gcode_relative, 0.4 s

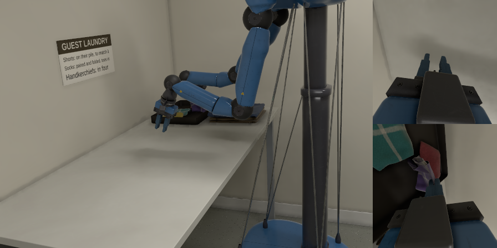R 611 -475 124, 0 -78 -63, -1 -63 78, 3. L 542 203 117, 37 -7 -93, -93 1 -37, 28. Base. Camera -244 1756 601, 38 -89 -27, -93 -37 -8

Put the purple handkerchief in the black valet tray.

T1 G91 G1 X0.4 Y31.7 Z-21.9 A1.2 B0.2 C0.0 S1.5
